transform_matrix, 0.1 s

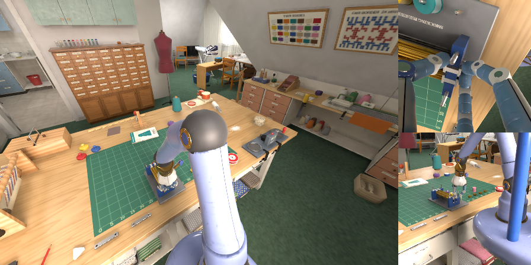R 469 7 83, 16 -3 -99, -97 19 -17, 14, tips 0 -30 146, 3 2 145, -10 6 146. Camera 14 105 750, 68 -42 -60, -52 -85 0
matrix: -0.196 -0.967 0.163 0.469 -0.981 0.193 -0.033 0.007 0.000 -0.166 -0.986 0.083; gripper: 0.014; thumb: 0.000 -0.030 0.146; index: 0.003 0.002 0.145; middle: -0.010 0.006 0.146

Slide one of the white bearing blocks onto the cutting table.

matrix: -0.193 -0.968 0.161 0.469 -0.981 0.190 -0.032 0.007 0.000 -0.164 -0.986 0.081; gripper: 0.000; thumb: 0.000 -0.026 0.145; index: 0.001 0.000 0.144; middle: -0.008 0.004 0.145
